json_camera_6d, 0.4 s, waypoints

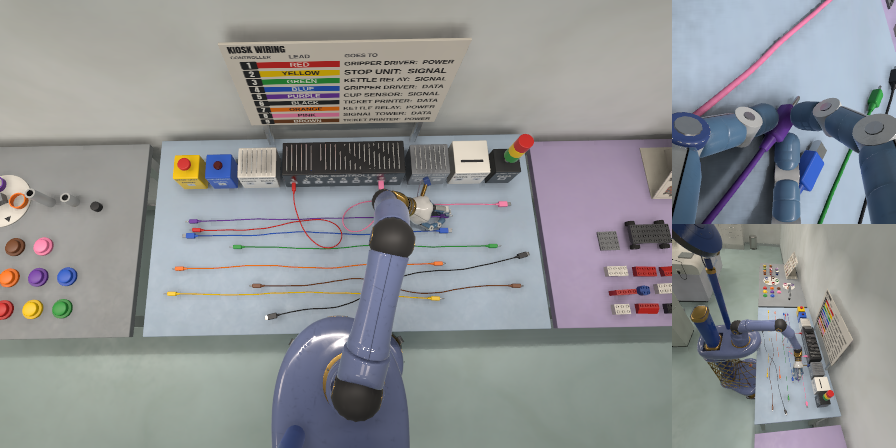R 343 -29 1298, 81 14 57, 30 73 -61, 13, tips 0 -13 144, 12 7 145, -12 10 145. Base. Camera 1264, 0 -26 -97
{"arm": {"position": [0.343, -0.029, 1.298], "rotation": [0.498, -0.669, -0.552, 0.301, 0.730, -0.613], "gripper": 0.013, "thumb": [0.000, -0.013, 0.144], "index": [0.012, 0.007, 0.145], "middle": [-0.012, 0.010, 0.145]}, "base": [0.000, 0.000, 0.000]}

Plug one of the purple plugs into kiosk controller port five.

{"arm": {"position": [0.344, -0.030, 1.283], "rotation": [0.500, -0.670, -0.548, 0.302, 0.728, -0.615], "gripper": 0.000, "thumb": [0.000, -0.008, 0.142], "index": [0.004, 0.002, 0.141], "middle": [-0.004, 0.002, 0.140]}, "base": [0.000, 0.000, 0.000]}
